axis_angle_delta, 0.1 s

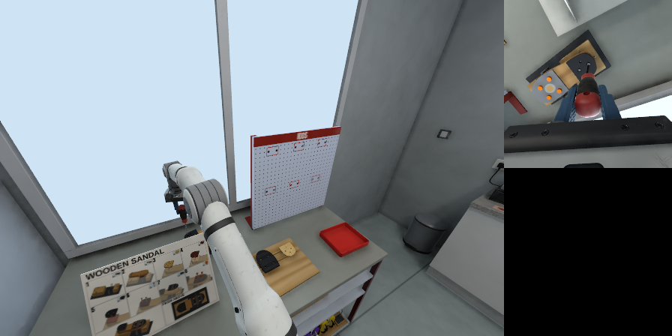R 746 145 294, 0 0 -100, 30 95 0, 31. Base. Camera 7 112 843, 82 -38 -43, -42 -91 0

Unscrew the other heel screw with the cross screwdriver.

position: 0.0 -0.3 0.4; rotation: 0.00 0.00 -1.00 30.7; gripper: 2.2
